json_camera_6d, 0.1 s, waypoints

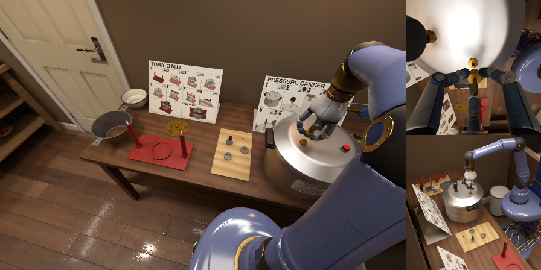R 365 -11 573, -1 63 77, -73 53 -44, 22, tips 0 -16 146, 17 10 146, -17 11 146. Base. Camera 734, 0 -63 -78
{"arm": {"position": [0.365, -0.011, 0.573], "rotation": [0.686, 0.565, -0.459, -0.728, 0.527, -0.438], "gripper": 0.022, "thumb": [0.000, -0.016, 0.146], "index": [0.017, 0.010, 0.146], "middle": [-0.017, 0.011, 0.146]}, "base": [0.000, 0.000, 0.000]}

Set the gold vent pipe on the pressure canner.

{"arm": {"position": [0.369, -0.003, 0.586], "rotation": [0.744, 0.517, -0.422, -0.668, 0.575, -0.473], "gripper": 0.007, "thumb": [0.000, -0.007, 0.142], "index": [0.006, 0.004, 0.140], "middle": [-0.005, 0.003, 0.140]}, "base": [0.000, 0.000, 0.000]}
